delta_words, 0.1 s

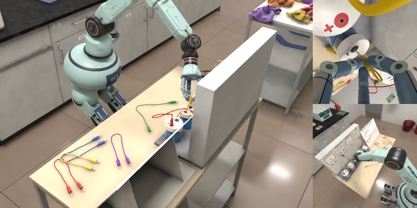R 169 841 1134, -1 65 -76, 9 -75 -65, 9, tips 0 -12 145, 13 5 146, -11 4 146. Base. Camera 984, 1 61 79, 100 -2 0

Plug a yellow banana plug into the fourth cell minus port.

R down 2 tipaway 0 close 9t500500500i493498497m506500497 B500500500
